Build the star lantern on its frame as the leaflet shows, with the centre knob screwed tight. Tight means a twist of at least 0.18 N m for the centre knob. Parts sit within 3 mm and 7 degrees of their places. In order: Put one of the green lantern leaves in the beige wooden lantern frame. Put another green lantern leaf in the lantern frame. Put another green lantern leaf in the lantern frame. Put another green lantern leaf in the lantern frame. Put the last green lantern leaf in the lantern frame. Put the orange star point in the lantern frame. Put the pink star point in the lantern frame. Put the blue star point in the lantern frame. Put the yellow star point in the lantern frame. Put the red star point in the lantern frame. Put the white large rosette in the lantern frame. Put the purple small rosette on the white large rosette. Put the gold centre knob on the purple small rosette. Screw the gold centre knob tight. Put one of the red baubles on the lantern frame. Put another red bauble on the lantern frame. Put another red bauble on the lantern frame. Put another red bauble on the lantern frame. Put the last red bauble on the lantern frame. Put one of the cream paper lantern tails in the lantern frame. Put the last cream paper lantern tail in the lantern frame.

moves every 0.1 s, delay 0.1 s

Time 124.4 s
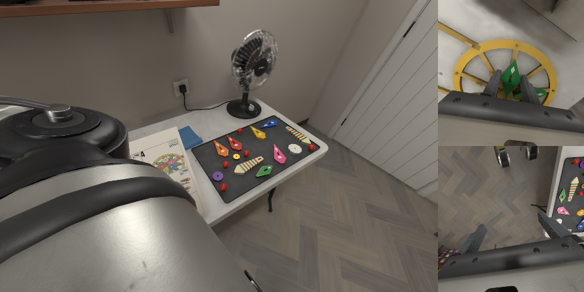C546 R589537262500600500434500575110e614515202 L385623325500600500430500428041e397517276 E549546

L500504500
L500506500
L500506500
L501505500
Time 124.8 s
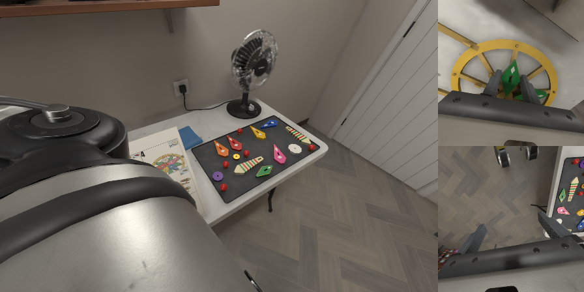C546 R589537262500600500434500575110e614515202 L385626325500600500430500428041e396518276 E549546

L501503500
hold
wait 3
L500501499
hold
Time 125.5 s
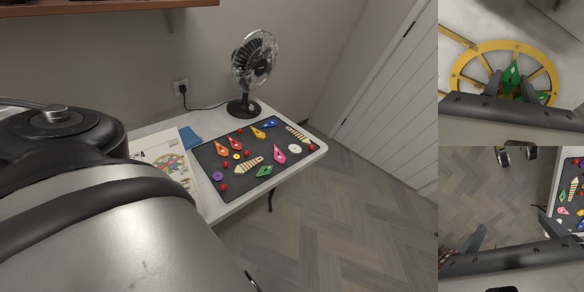C546 R589537262500600500434500575110e614515202 L385626325500600500430500428041e396519277 E549546

hold
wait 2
L501501500500499500500
L501502500
L500504501
